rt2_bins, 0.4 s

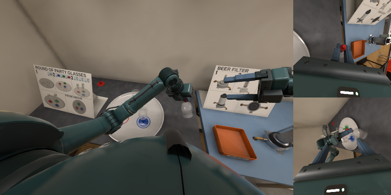R 436 -227 341, 28 80 -54, 5 -57 -82, 88. L 479 -108 201, 28 -55 -79, -26 -83 48, 13. Base. Camera 105 18 600, 64 15 -76, 23 -97 0

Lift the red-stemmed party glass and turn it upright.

0 128 128 128 128 128 128 51 122 135 138 109 169 148 254 128 128 128
